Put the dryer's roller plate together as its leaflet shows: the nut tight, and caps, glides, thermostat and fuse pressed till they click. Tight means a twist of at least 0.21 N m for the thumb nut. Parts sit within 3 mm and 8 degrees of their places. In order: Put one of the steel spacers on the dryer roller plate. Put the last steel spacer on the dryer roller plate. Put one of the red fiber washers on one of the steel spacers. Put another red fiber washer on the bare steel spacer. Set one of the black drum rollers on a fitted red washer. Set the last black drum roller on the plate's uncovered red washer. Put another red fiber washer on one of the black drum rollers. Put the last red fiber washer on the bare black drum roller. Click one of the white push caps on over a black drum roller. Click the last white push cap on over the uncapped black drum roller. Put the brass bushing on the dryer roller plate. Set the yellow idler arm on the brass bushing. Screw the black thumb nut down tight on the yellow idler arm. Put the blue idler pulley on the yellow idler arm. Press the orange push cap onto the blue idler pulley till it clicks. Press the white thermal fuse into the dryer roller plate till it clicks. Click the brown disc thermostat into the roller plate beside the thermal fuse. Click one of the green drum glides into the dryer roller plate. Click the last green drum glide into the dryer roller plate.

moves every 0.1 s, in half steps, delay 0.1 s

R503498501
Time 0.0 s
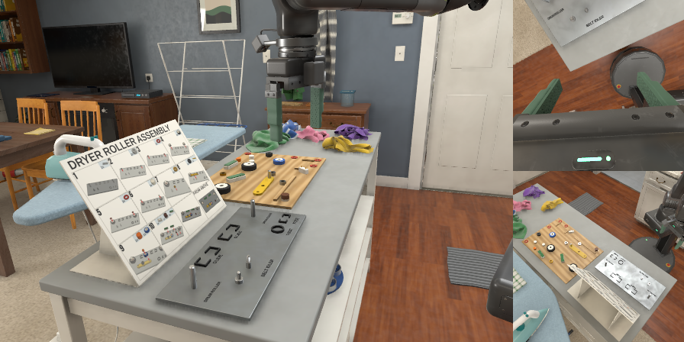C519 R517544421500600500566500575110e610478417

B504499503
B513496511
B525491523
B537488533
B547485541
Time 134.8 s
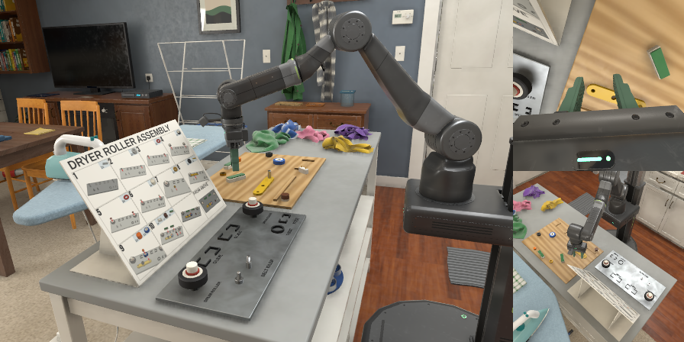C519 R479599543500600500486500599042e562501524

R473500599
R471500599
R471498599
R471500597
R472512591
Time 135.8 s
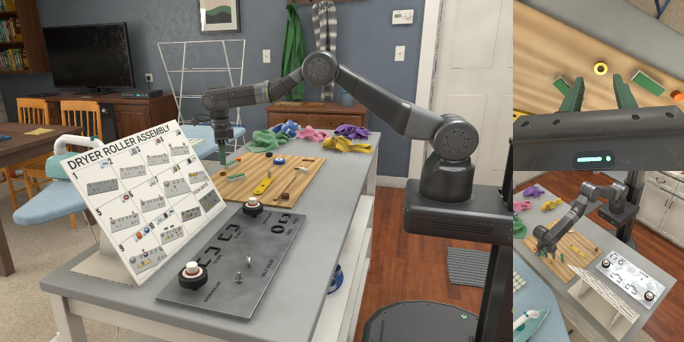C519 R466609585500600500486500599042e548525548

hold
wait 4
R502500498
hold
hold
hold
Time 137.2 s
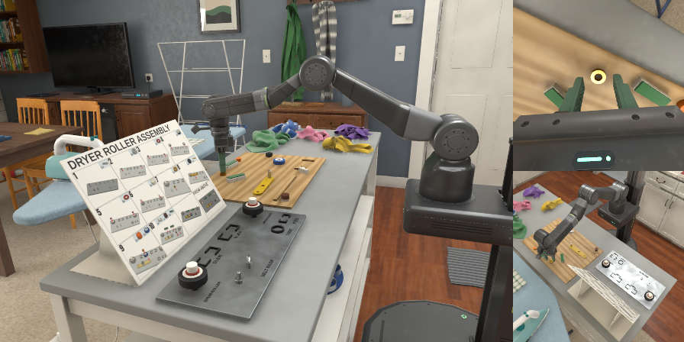C519 R466616586500600500486500599042e546529549

R502516500
R502508500
hold
hold
R502498500500500502460
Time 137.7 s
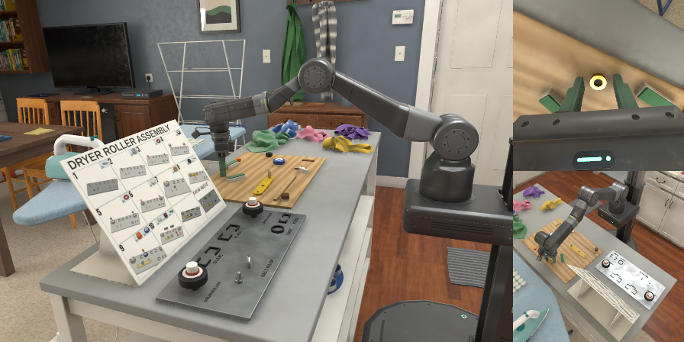C519 R466620586500600500486500599042e545531549

R502498500500500502460
R502496500500500500460
hold
R500498500500500500466
hold
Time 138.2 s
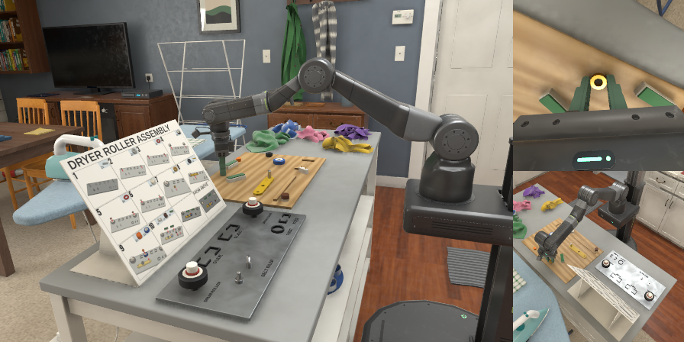C519 R466620586500600500486500599023e545531549

hold
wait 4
R504470500
R506438495
R510414481
R514412459
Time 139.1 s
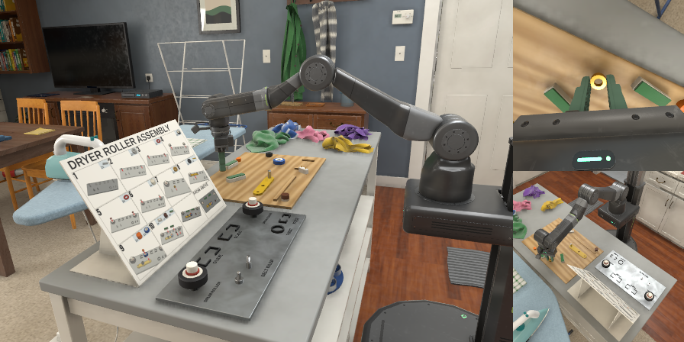C519 R466613586499600500486500599023e547527548

R525434423
R536468394
R539488380
R539496380
R537498380
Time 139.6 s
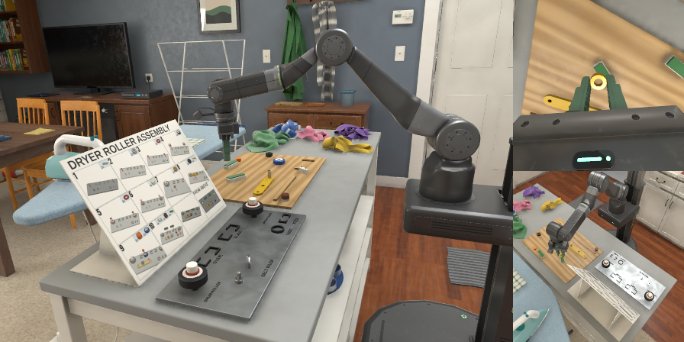C519 R473599563499600501486499599023e556509536

R535498380
R533498378
R531498377
R529498377
R525498377
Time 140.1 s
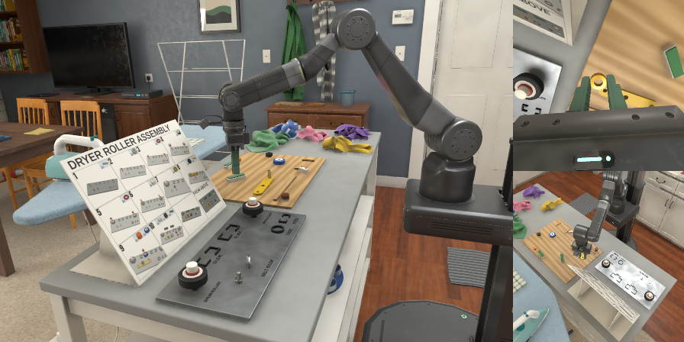C519 R482600529500600501486499599023e564499519

R519498378
R517498376
R515498376
R513498376
R513498378
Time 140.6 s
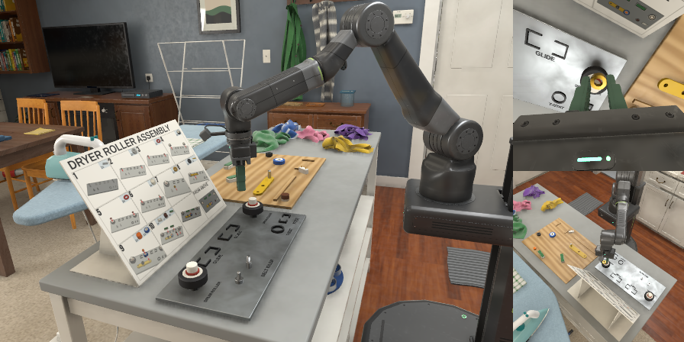C519 R487600495500600501486499599023e569498503

R513498378
R513498376
R513496376
R513498376
R511502378
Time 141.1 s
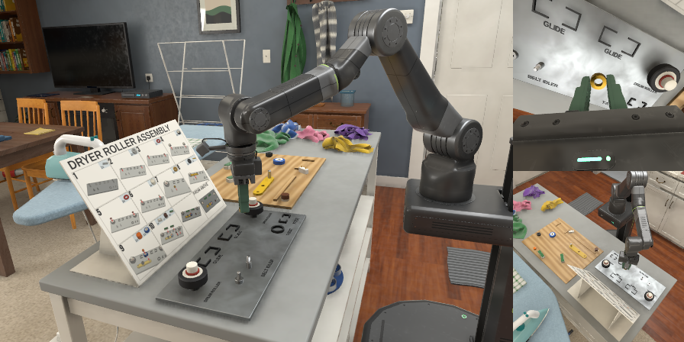C519 R490599460500600501486499599023e570503486

R510518391
R510536413
R507546449
R504546480
R502526496
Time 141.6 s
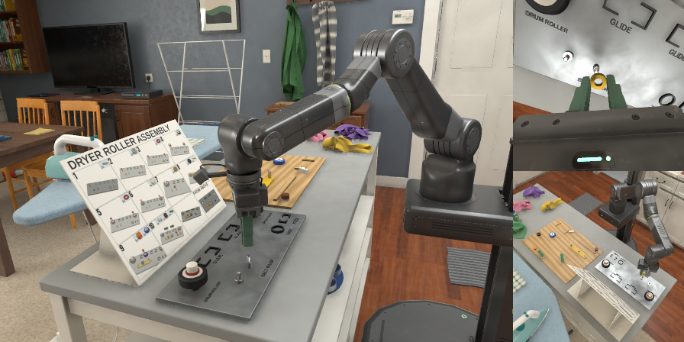C519 R492607434500600501486499599023e570514472

R502508500
hold
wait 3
R500496504
hold
hold
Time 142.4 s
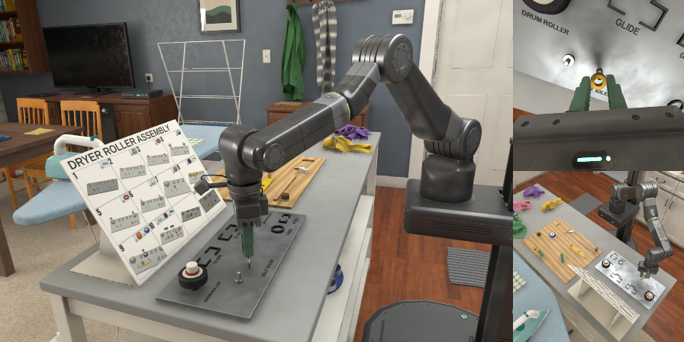C519 R492610433500600500486500599023e569516471

hold
R504500502
R504504502
R504508504
R502510504
R502510502
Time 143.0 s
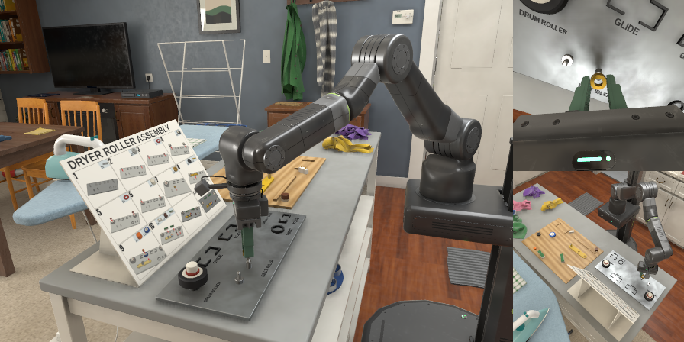C519 R492612434500600500486500599023e569516471

R502510502
R502510502
R502510502
R502510500
R504508500
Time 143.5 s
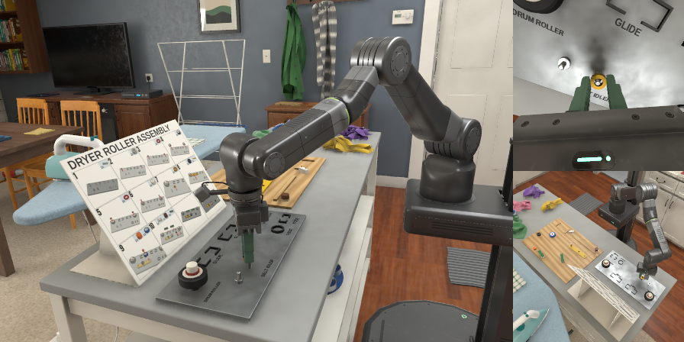C519 R492615434500600500486500599023e568517470

R504508502
R502510502
R502510502
R502508502
R502506500
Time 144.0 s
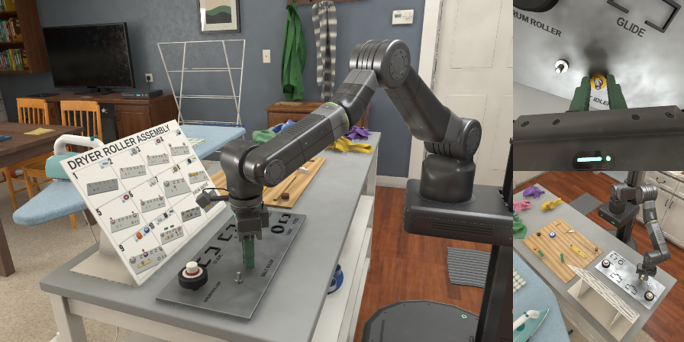C519 R492618434500600500486500599023e567518470

R502506502500500500515
R502502502500500500514
hold
hold
hold
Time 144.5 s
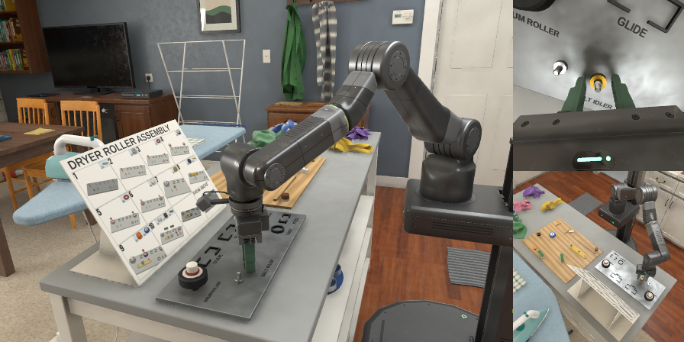C519 R492620434500600500486500599038e567519469

R502496500
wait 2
R502464502
R503430506500500500513
R506408524500498500500
R509412549500494500500
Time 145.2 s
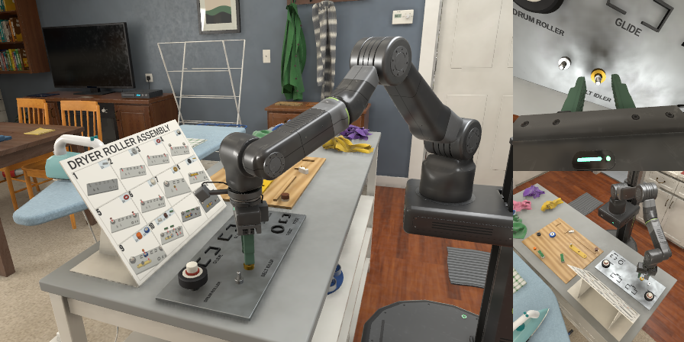C519 R492612434500600500486500599037e569516471

R510438583500480500500
R512474609500466500500
R513492621500464500500
R515496623500466500500
R516496625502468500500
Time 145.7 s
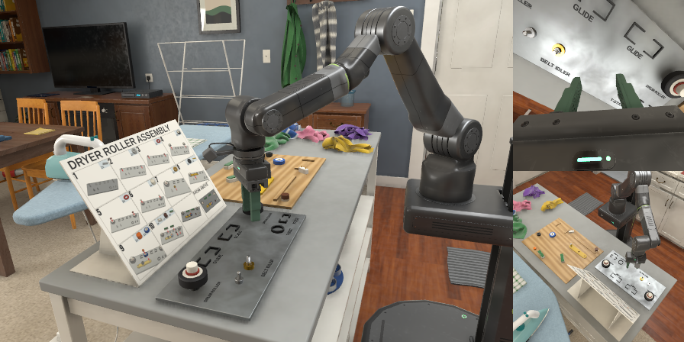C519 R494599458499600500465500594050e574500486

R514496627502468500500
R514498627500468500500
R514500629500468500500
R514500629502468500500
R514500627502468500500
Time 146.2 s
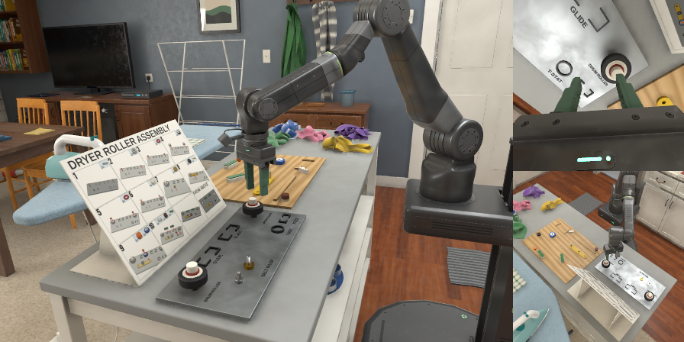C519 R498599493500600499438500578050e576492503

R516500627502468500500
R516500627502468500500
R514498625500468500500
R513498623500468500500
R513498623502468500500
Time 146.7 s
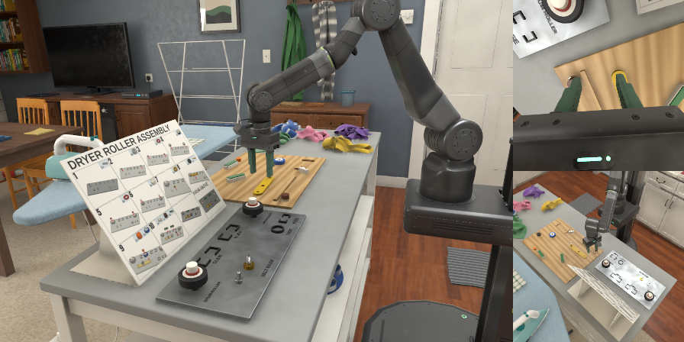C519 R501599528500600499417500555050e577489519

R513500615502470502500
R510508591500476502500
R510516561502484500500
R505512532502492500500
hold
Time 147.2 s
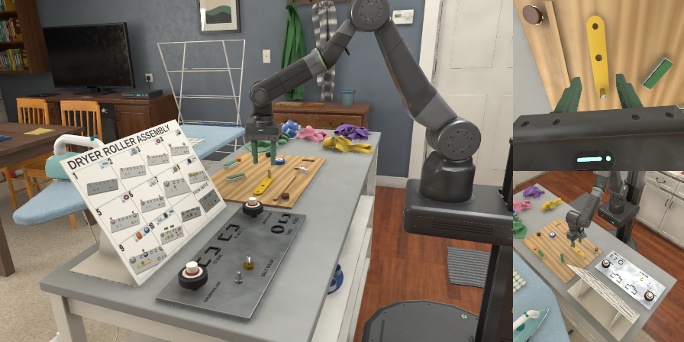C519 R504601555500600500406500533050e576490531

hold
hold
hold
hold
R502500498
hold
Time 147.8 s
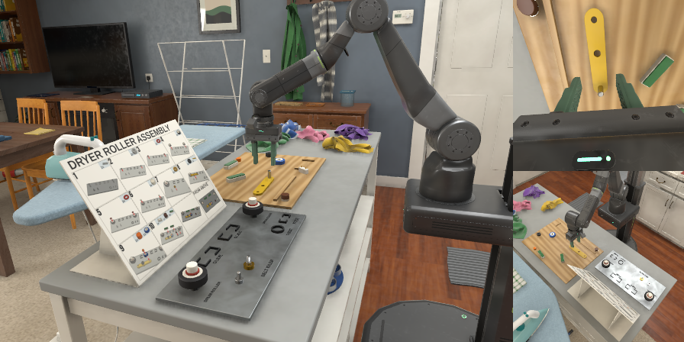C519 R504602556499600500405500532050e576490532

hold
hold
R502518500
R502538500
R500550500
R498550498
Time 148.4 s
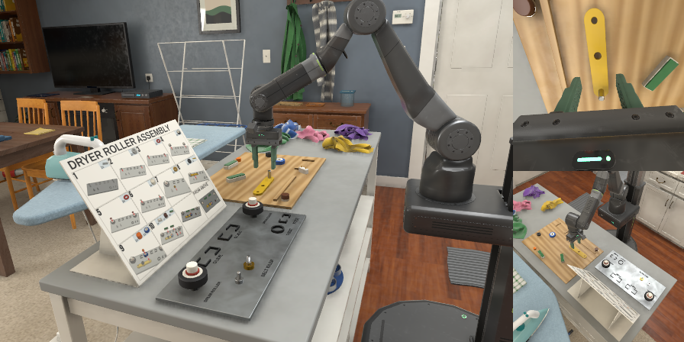C519 R504607556500600500405500532050e573492532

R500546498500498500500
R502538500
R502528500
R502520500
R502510500
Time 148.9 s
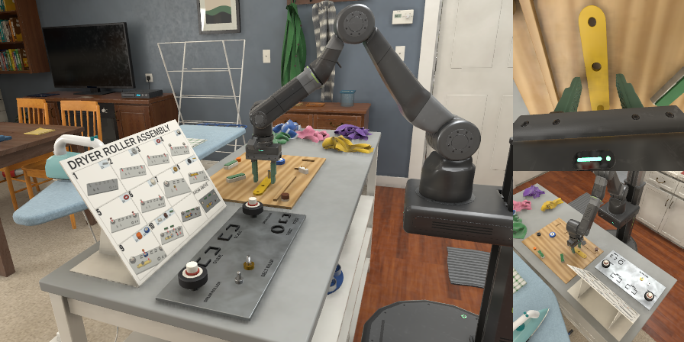C519 R503618556500600500405500532050e567497533

hold
hold
R502498500500500500460
R502498500500500500460
R502498500500500500460
R502498502500500500460
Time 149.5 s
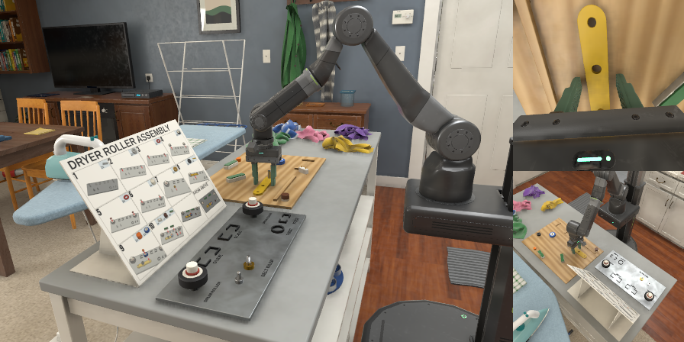C519 R503620556500600500405500532044e566498533

R502498502500500500490
R502498500500500500490
R502498500500500502490
hold
hold
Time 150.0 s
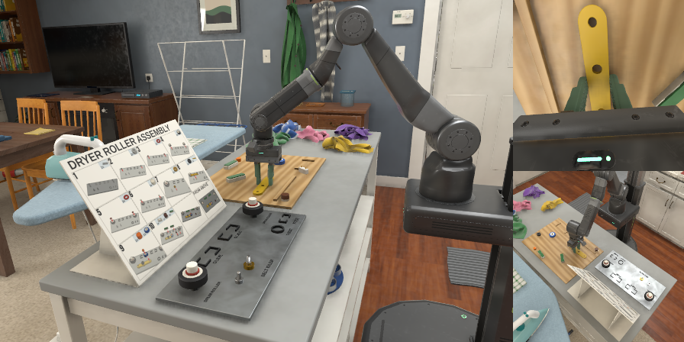C519 R503620556499600500405499532031e567497533

hold
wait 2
R502470500
R502436498
R500412480
R498408454
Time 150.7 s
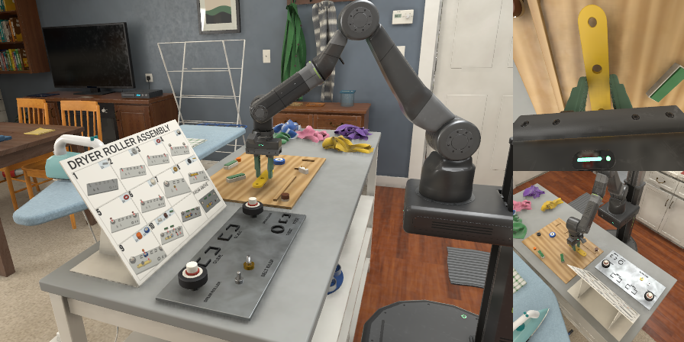C519 R503611555499600500405499532031e570494532

R494434416
R492470386500502498500
R490492372
R490498370
R492500370
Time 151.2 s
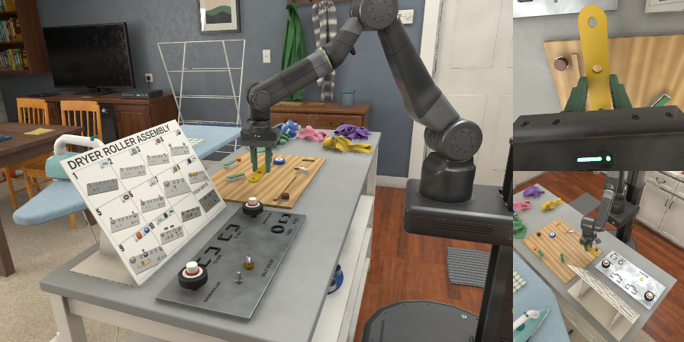C519 R501600528500600501405500533031e577489520

R492500370
R492498370498502502500
R492498372
R492498374
R494498374
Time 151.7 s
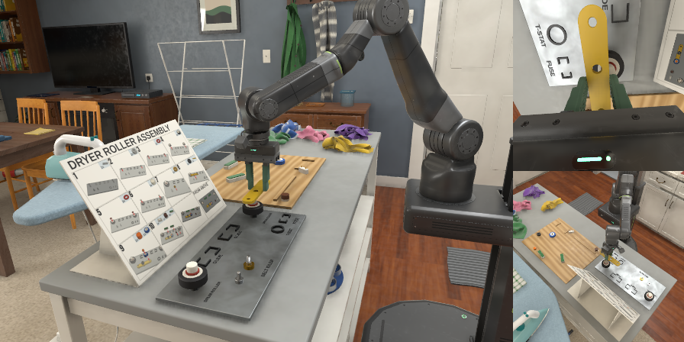C519 R498600492499600501406499533031e576492503

R492498372
R490496372
R490496372498502500500
R491500376
R494516388
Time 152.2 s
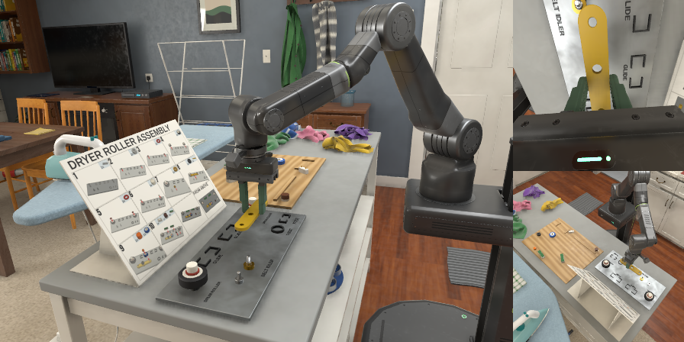C519 R495600456500600500406500534031e574500486

R496532408
R499544446
R500548480
R502530496
R502506500500500500500
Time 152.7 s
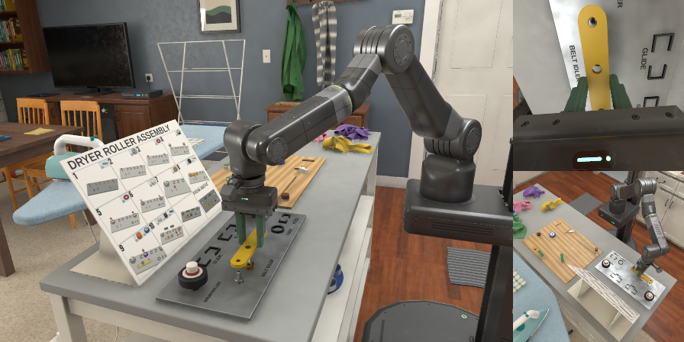C519 R494610439500600500406500534031e570511474

hold
hold
R502498502
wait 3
R502498504
hold
R502496502
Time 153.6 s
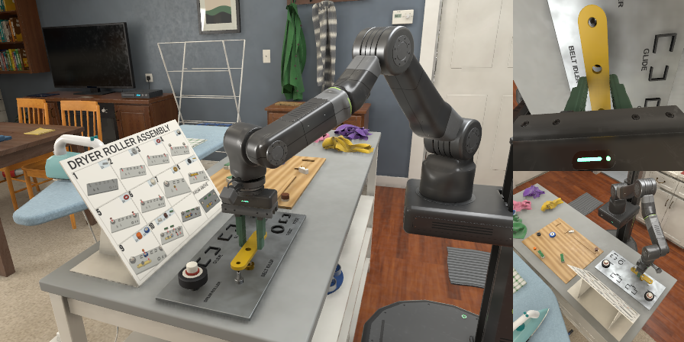C519 R494611439500600500406500534031e570512474

hold
R502498500
R502504500
R502508498
R502510500
R502508500
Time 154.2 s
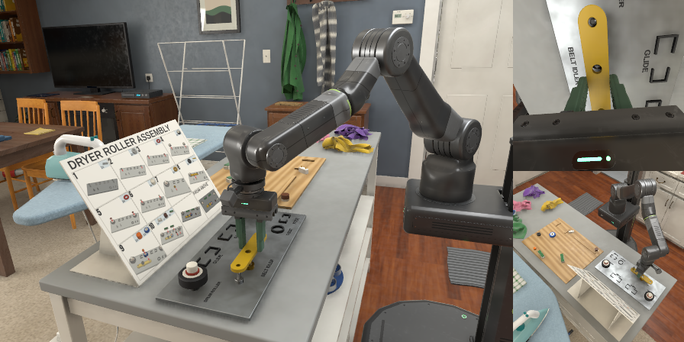C519 R494612439500600500406500534031e570513473

R502508502
R502508502
R502508500
R502508500
R502508500
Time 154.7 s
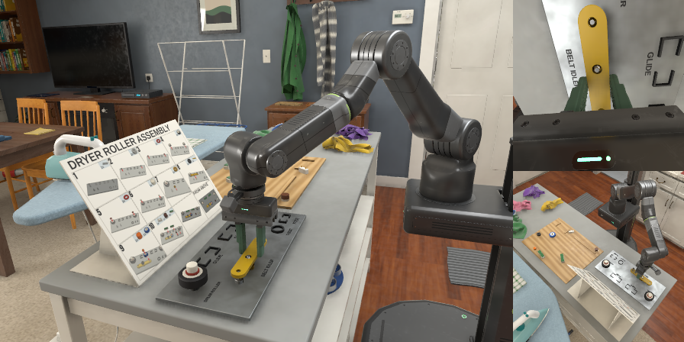C519 R494615438500600500406500534031e569514473

R504508502
R504508502500500500514
hold
hold
R502496502
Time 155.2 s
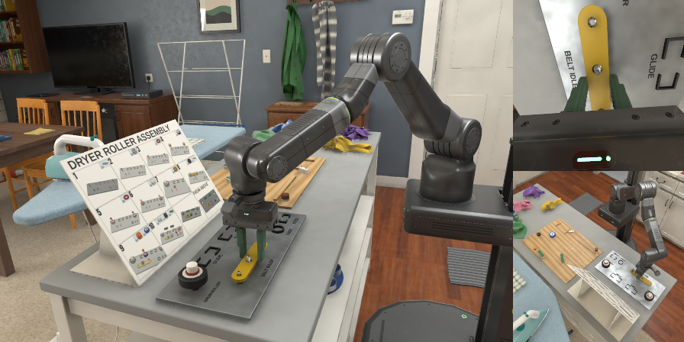C519 R494618439500600500406500534033e568515472

hold
hold
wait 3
R502466502
R503432506500500500504
R503416532
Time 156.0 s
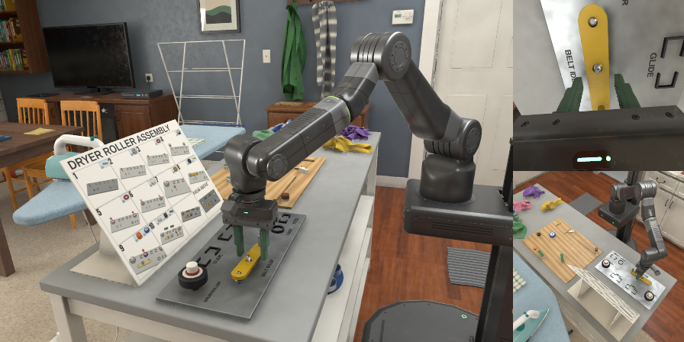C519 R494615439500600500406500534045e569514473

R506422562500502500500
R509448594
R513478615500504500504
R513496623500504500497
R513498623
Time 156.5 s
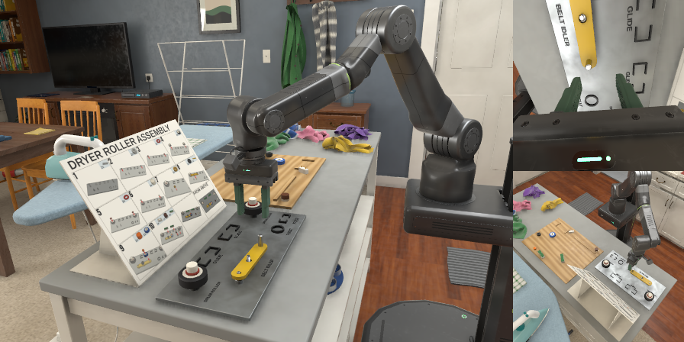C519 R495599458500600500407500536049e574500486

R511498623500502500500
R511496623500504500507
R511498621502504500500
R511498623502504500500
R511498623
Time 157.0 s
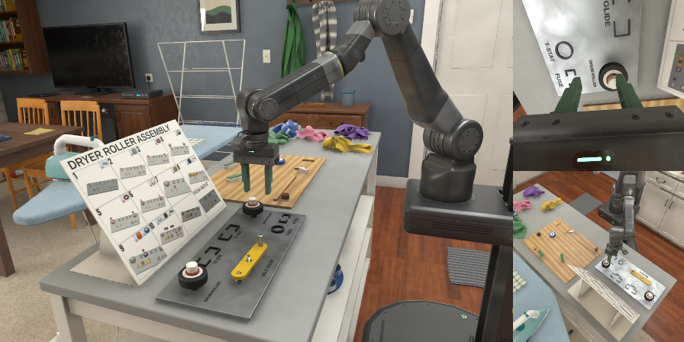C519 R498599492500600499408500539049e576492502

R511498623500502500500
R511500623502504500500
R511500623
R511498623500502502500
R514498625500504502500
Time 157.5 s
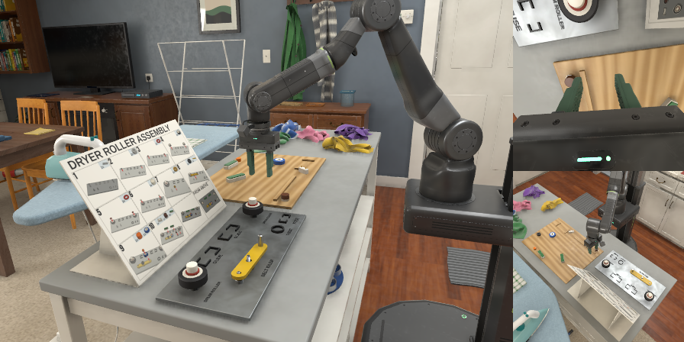C519 R500600526500600500409500541046e577489518

R514498625502504500500
R512498625
R513498623500502500500
R513496623500504500500
R511496623502504500500
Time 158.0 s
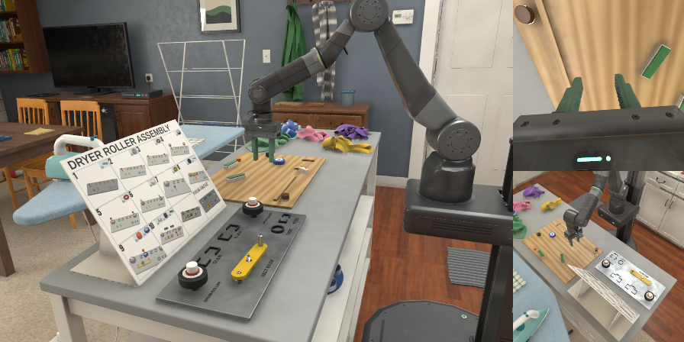C519 R504599561500600499410500544046e576490534

R511500623502504500500
R511500621
R511498621502502500500
R511498619502504500500
R513500621500504500500
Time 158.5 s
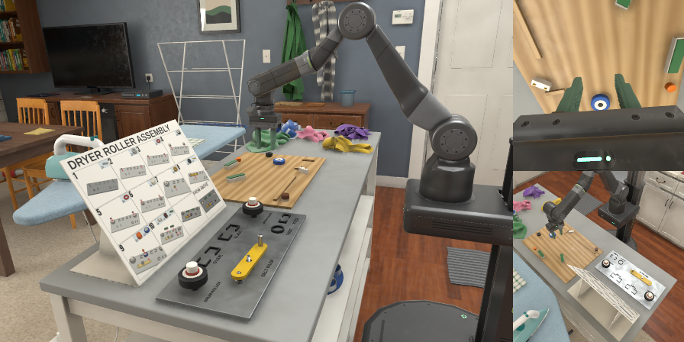C519 R506599595500600500411500546046e574495551

R511498621
R511500621502504502500
R509510616
R507524602500502500500
R506544566500502500500
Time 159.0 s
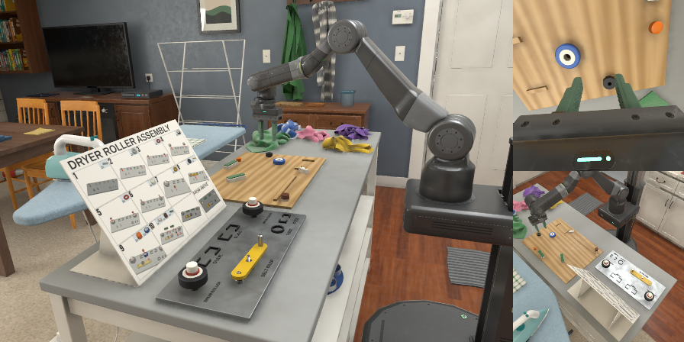C519 R509600629499600500413500549046e571506569

R505554530
R503534506
hold
R502498498
hold
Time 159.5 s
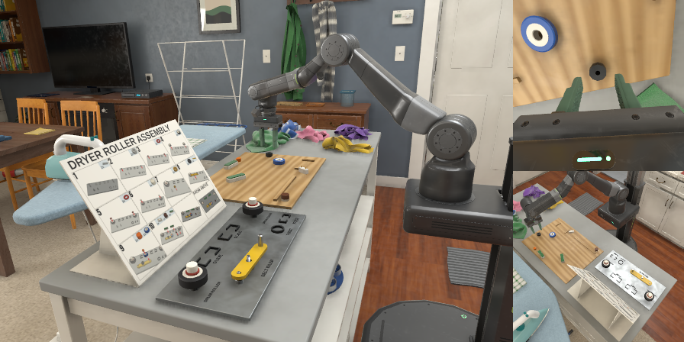C519 R510610638500600499413500550046e568514576

hold
hold
R500498496
R499498494
hold
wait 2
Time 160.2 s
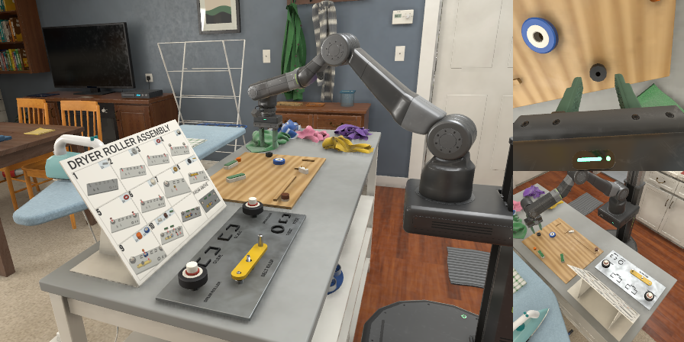C519 R510610638500600500413500550046e568514576

R502514498500510500500
R502530500500516500500
R502536500500512500500
R502532498
R502524498
